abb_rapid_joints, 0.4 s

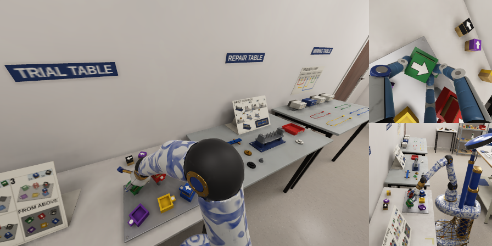R joints -24 13 10 122 -10 13 89, 480 274 99, 46 30 -84, 66 -75 9, 36, tips 0 -51 148, 11 6 146, -12 6 146. Torso joints 389. Base. Camera 28 130 678, 84 -20 -50, -23 -97 0
MoveAbsJ [-24.3,12.7,9.7,121.9,-9.6,12.7,88.8], vmax, fine, tool0;
g_MoveTo 35.8;
Set_thumb [0.0,-51.3,147.8];
Set_index [11.4,6.0,145.7];
Set_middle [-12.1,5.9,145.5];
Set_torso [388.6];
Set_base [0.0,0.0,0.0];

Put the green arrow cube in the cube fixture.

MoveAbsJ [-24.4,12.7,9.6,121.9,-9.7,12.7,88.9], vmax, fine, tool0;
g_MoveTo 64.6;
Set_thumb [0.0,-78.4,144.9];
Set_index [16.9,9.9,145.4];
Set_middle [-18.1,9.9,145.3];
Set_base [0.0,-0.1,0.0];
